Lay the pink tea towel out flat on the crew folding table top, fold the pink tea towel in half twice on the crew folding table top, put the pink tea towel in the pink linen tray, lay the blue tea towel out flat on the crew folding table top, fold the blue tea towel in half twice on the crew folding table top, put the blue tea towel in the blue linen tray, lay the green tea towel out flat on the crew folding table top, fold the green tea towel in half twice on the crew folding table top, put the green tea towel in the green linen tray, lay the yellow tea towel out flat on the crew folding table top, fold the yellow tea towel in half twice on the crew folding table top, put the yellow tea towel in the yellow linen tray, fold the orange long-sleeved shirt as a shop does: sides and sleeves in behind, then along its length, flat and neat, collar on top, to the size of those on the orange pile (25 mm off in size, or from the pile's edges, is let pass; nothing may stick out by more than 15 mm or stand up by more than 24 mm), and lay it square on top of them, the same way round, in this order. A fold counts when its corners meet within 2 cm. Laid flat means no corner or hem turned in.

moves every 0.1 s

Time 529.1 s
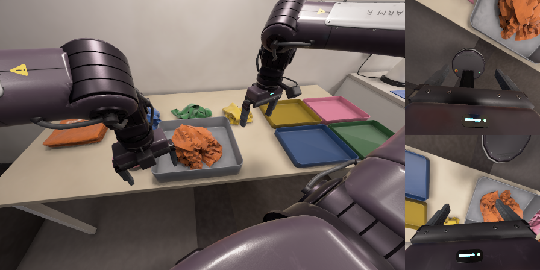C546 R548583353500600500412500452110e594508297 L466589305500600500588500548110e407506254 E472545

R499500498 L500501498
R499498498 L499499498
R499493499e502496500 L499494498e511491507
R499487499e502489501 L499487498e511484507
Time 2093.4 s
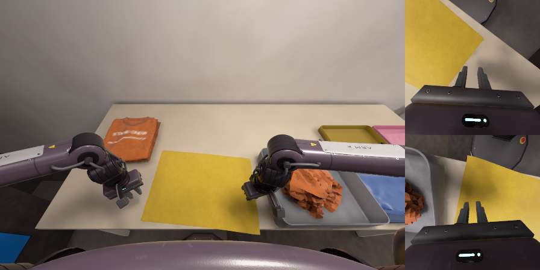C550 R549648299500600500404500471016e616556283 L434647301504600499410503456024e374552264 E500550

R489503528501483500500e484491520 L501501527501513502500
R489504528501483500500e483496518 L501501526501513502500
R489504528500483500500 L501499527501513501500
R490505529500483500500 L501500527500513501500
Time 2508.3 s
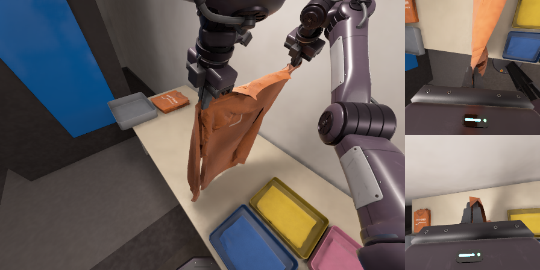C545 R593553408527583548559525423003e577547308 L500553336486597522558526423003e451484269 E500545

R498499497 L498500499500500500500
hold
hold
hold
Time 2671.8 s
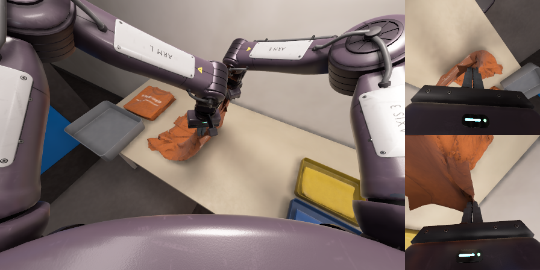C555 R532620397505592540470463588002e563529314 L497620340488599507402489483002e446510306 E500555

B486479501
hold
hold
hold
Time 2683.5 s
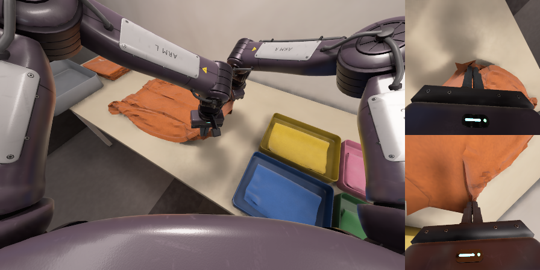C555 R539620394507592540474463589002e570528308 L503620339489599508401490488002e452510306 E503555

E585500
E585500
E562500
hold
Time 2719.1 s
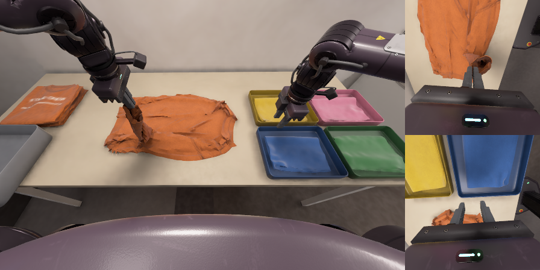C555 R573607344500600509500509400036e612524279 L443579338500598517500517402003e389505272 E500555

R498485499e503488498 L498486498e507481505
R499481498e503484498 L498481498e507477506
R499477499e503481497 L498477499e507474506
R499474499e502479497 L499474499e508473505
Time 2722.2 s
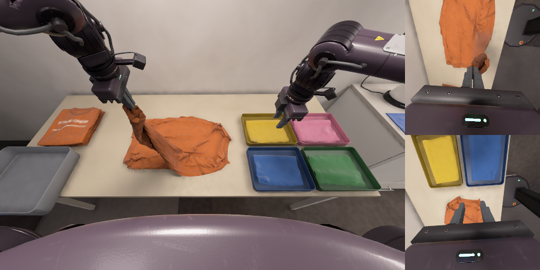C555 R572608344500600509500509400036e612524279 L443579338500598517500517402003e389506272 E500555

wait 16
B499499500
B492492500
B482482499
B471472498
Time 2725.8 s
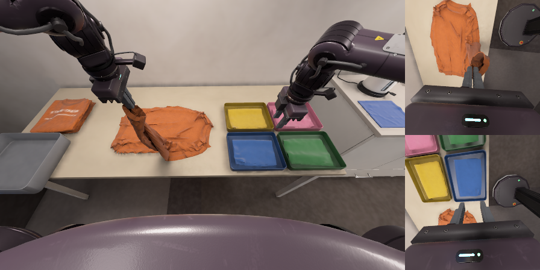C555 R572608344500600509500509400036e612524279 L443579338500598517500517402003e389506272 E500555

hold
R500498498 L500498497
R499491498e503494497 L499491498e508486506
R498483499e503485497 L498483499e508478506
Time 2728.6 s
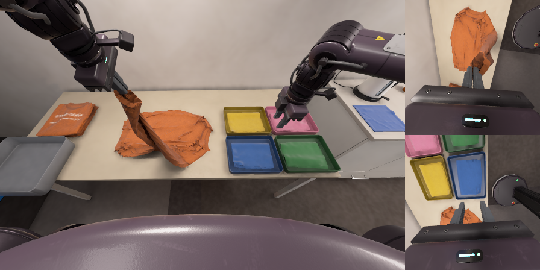C555 R572608344500600509500509400036e612524279 L443565339500594535500535406003e385505265 E500555

hold
L498500498
hold
hold
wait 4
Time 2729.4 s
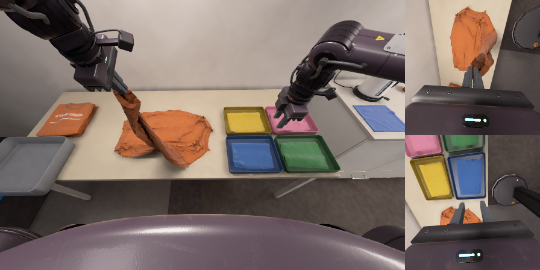C555 R572608344500600509500509400036e612524279 L443565339500594535500535406003e385505265 E500555

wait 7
L498497500501500500500
L498493501503500500500
L498486502506500500500e507490498
L498479503508500500500
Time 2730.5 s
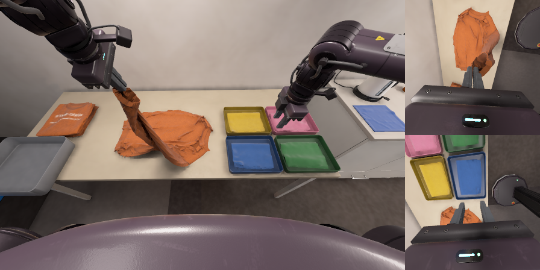C555 R572608344500600509500509400036e612524279 L443562340500592539500539408003e385504263 E500555

L498475503510500500500
L498474503510500500500
L498473503510500500500
L498473504511500500500
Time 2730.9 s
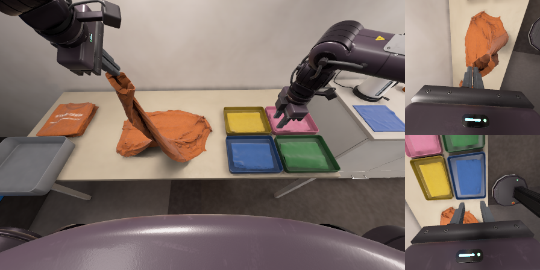C555 R572607344500600509500509400036e612524279 L443550342500586552500552414003e384504260 E500555

L496473503511500500500e505491494
L494473502511500500500e504491492
L492473502512500500500
L491474503512500500500
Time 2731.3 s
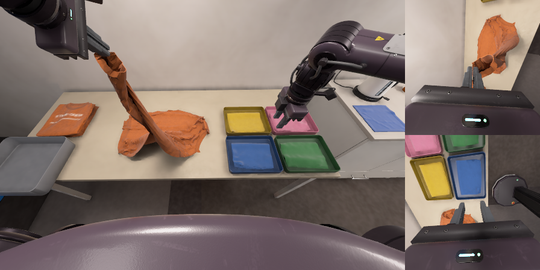C555 R572608344500600509500509400036e612524279 L442538344500575566500566425003e382504254 E500555

L491476503511500500500
L492478503510500500500
L493484502508500500500
L495490500505499500500
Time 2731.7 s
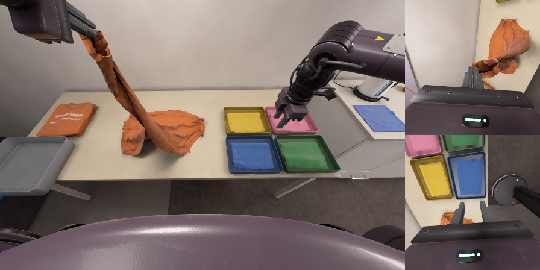C555 R572608344500600509500509400036e612524279 L439529346500565576500576435003e379507252 E500555

L497495498
hold
hold
hold
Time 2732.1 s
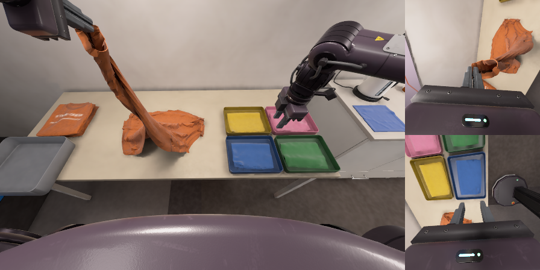C555 R572608344500600509500509400036e612524279 L439528346499564577501577436003e379507251 E500555

hold
hold
hold
hold
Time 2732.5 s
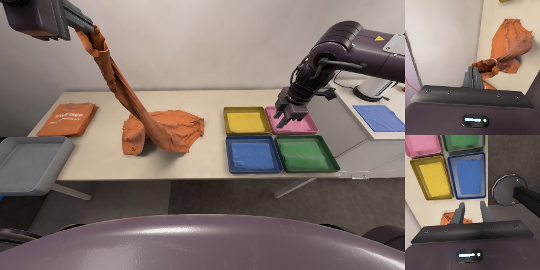C555 R572608344500600509500509400036e612524279 L439528346499564577501577436003e379507251 E500555

hold
hold
hold
hold
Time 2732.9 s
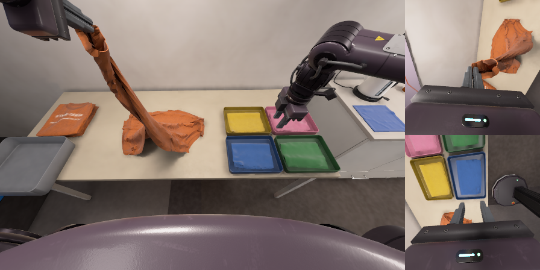C555 R572608344500600509500509400036e612524279 L439528346499564577501577436003e379507251 E500555

hold
hold
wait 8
L498502497
L499506495498500500500
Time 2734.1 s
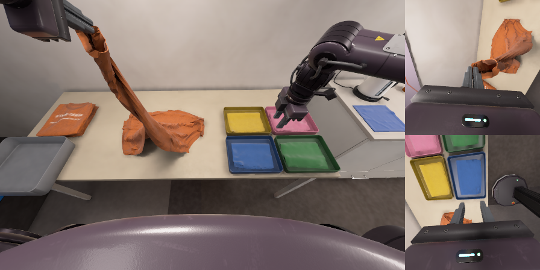C555 R572608344500600509500509400036e612524279 L439528346499564577501577436003e379507251 E500555

L500512491496500500500
L500518487494500500500e507491502
L500522484493500500500
L500523484492500500500
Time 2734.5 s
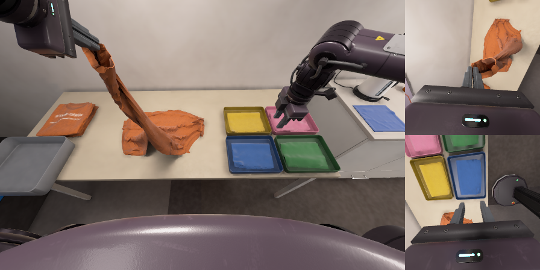C555 R572608344500600509500509400036e612524279 L440536340499571570500570429003e379507251 E500555

L500523484492500500500
L501523485492500500500
L500523485492500500500
L499524485491500500500
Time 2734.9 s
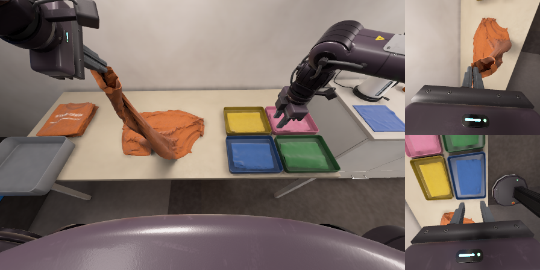C555 R572607344500600509500509400036e612524279 L441545335499578562500562422003e379508252 E500555

L498524484490500500500e507492506
L498524485490500500500e507491506
L498523485491500500500e507492507
L498524484491500500500e506493509
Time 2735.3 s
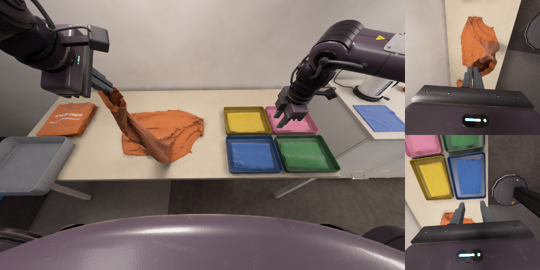C555 R572607344500600509500509400036e612524279 L441557328499587549500549413003e378509253 E500555

L497523485491500500500e506493509
L496520488491500500500
L497515491494500500500
L498509494497500500500
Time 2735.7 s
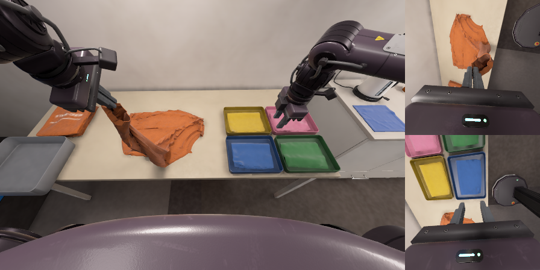C555 R572608344500600509500509400036e612524279 L441565324499592539500539408003e378510255 E500555

L498504496
L498501497499500499500
hold
L497500499500500500500
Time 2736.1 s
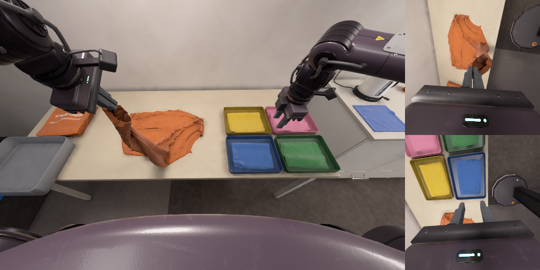C555 R572608344500600509500509400036e612524279 L441565323500593538500538407003e378510255 E500555

hold
B497500500
B487500500
B471501500
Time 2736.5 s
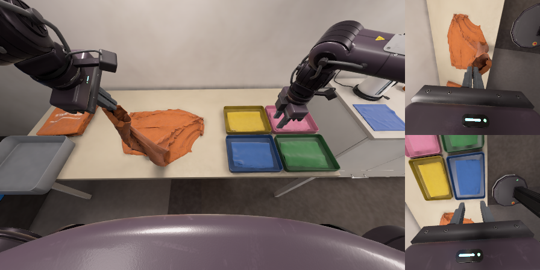C555 R572608343500600508500508400036e612524278 L441566323500593537500537407003e378510254 E500555

B458501500
B451502500
B452502500
B461501500
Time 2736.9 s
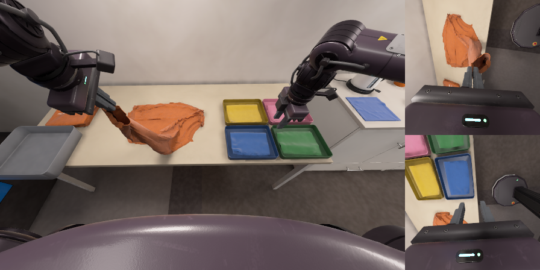C555 R572606344500600510500510400036e612524284 L440564323500592539500539408003e377511259 E500555

B477500500
hold
hold
hold
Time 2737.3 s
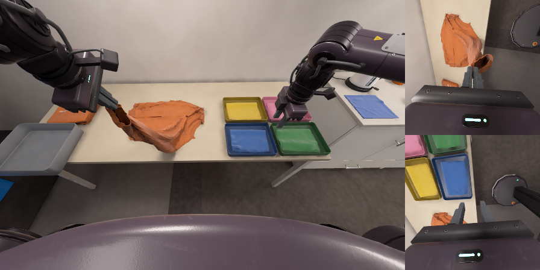C555 R572608344500600509500509400036e611524279 L441565324500593537500537407003e378510255 E500555

hold
hold
hold
hold
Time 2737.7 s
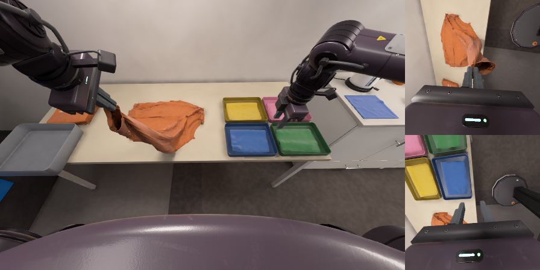C555 R572607344500600509500509400036e612524279 L440565323500593538500538407003e377511255 E500555

hold
hold
hold
L499500497
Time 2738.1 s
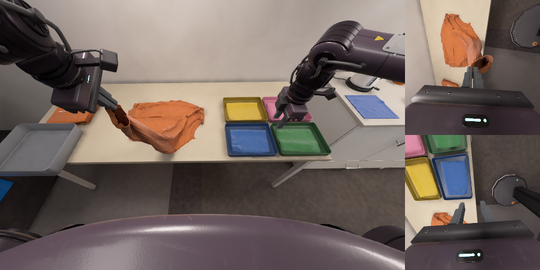C555 R572608344500600509500509400036e612524279 L441565323500593537500537407003e378510255 E500555

R498500496 L498501495
R497504496e503509496 L497506496e507497505
R498513498e503516497 L497513498e507504506
R499521500e503522497 L497520500e507510506
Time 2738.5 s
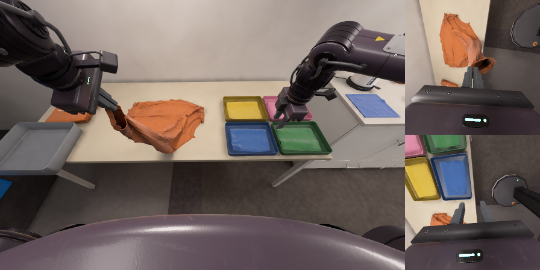C555 R572608344500600509500509400036e612523280 L441565323500593538500538407003e378510256 E500555

R499526501e503525498 L498525501e507513506
R499526499e504527497 L498526500e507514506
R499523498e504526497 L498524498e506514506
R498521498e504524497 L498523497e506513506
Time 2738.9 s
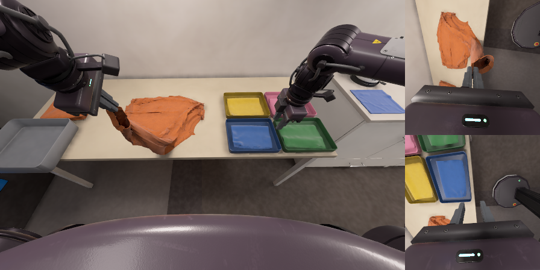C555 R572609344500600509500509400036e612524279 L441567323500593538500538407003e377510255 E500555

R498519498e503522497 L497520497e507511505
R498519499e503522497 L497519498e508510505
R498520499e503523497 L498520499e508511506
R499520499e503523497 L499521500e508511506
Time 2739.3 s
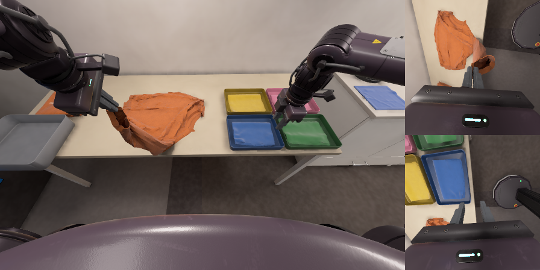C555 R572609344500600509500509400036e612523280 L441567323500593538500538407003e378510256 E500555

R499516499e503522496 L498517499e508510505
R499510499e503516496 L498510498e508505504
hold
hold
